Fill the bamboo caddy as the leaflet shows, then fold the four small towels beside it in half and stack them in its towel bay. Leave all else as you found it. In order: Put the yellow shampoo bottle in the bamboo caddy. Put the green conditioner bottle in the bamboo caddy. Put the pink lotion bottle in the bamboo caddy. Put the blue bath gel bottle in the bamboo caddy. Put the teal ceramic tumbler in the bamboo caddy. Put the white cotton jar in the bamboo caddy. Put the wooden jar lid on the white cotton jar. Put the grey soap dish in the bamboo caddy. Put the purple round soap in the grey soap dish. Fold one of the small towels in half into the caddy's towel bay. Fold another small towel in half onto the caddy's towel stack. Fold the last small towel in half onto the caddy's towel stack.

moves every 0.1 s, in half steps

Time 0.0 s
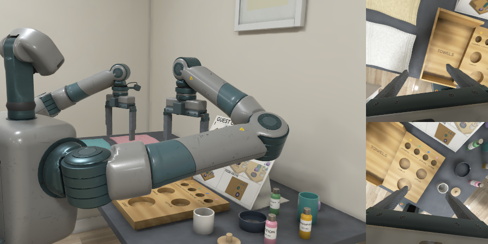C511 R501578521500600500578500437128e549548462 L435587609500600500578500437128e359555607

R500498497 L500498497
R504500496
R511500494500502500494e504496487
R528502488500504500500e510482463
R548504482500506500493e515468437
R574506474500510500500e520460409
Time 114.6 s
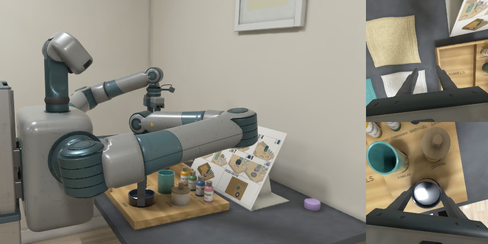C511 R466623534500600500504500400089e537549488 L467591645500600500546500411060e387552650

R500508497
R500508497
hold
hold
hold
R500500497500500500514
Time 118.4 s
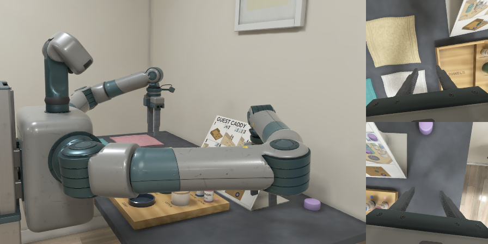C511 R567611511511599507543501410082e550555422 L467591645500600500546500411060e387552650

R628510528505482489500
R625512533505484489500
R621512543503484489497
R616514555504490487500
R611516566505494489500
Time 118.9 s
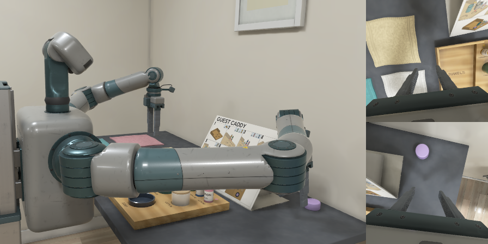C511 R592614519516598510552501415079e551558431 L467591645500600500546500411060e387552650

R604520576505498489500
R598520585505500489500
R594522592505500489500
R586522595507500490503
R569520587505500491500
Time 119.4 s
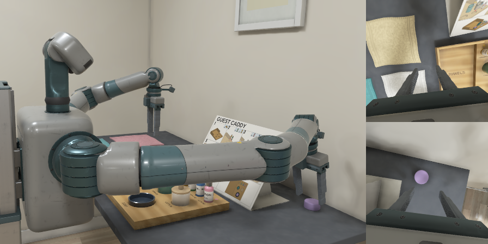C511 R613619536521597514553501415082e550560454 L467591645500600500546500411060e387552650

R550518578504500493495
R530514559
R517510543
hold
hold
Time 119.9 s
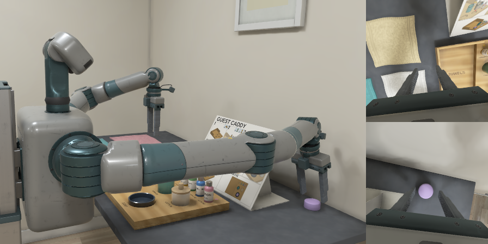C511 R618622546523596515553500415077e546562472 L467591645500600500546500411060e387552650

hold
hold
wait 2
R499500499
R499504499
R497512500
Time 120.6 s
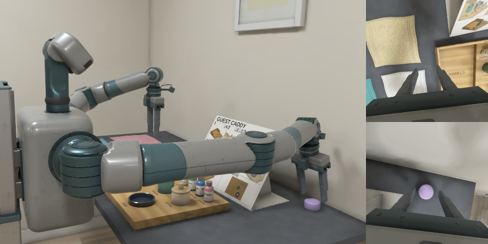C511 R619622546524596515553500415077e545562473 L467591645500600500546500411060e387552650

R496518499500500500503
R496528499
R497532500500502500494
R497534500
R497528500
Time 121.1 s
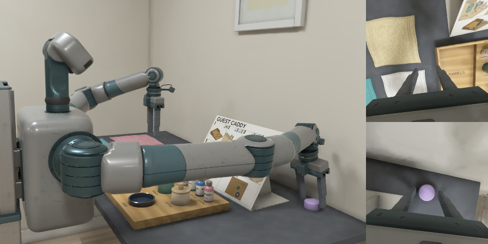C511 R619628547523596515552500415074e545565473 L467591645500600500546500411060e387552650

R497520500
R496512499
hold
R497502497
hold
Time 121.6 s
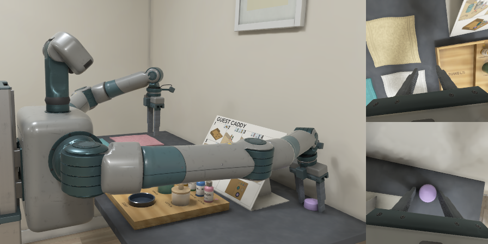C511 R618631547524596514552500415074e545567473 L467591645500600500546500411060e387552650

hold
hold
R497498497500500500492
hold
R497498497500500500492
hold
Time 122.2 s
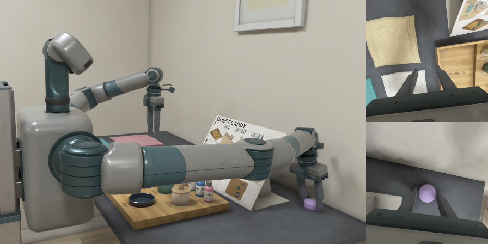C511 R618631547524596514552500415058e545567474 L467591645500600500546500411060e387552650

R497498497500500500492
hold
R498498496500500500492
hold
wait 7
R497498494
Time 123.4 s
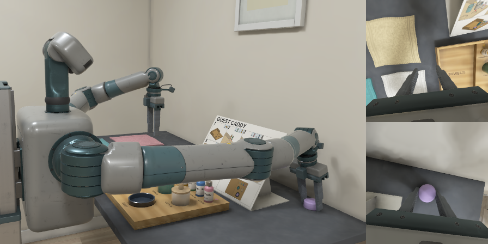C511 R618631547523596514552500415054e545567474 L467591645500600500546500411060e387552650

hold
hold
hold
R496492493
R491488489
R487476479
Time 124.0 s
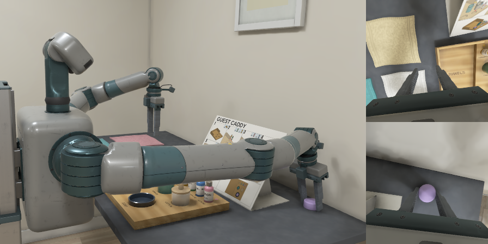C511 R618631546524596514552500415054e546566472 L467591645500600500546500411060e387552649

R478470471
R462468459
R443474449
R426484438
R415490433
